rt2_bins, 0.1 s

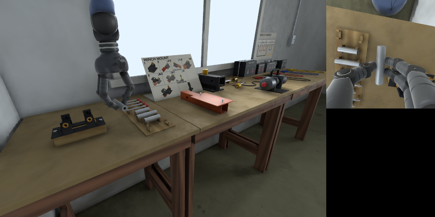R 729 141 134, 0 0 -100, -30 95 0, 16, tips 0 -20 176, 15 18 178, -15 18 178. Camera 177 155 311, 88 -30 -37, -34 -94 -5

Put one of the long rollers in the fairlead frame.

0 130 139 128 128 129 98 253 128 128 128 128 128 128 128 128 128
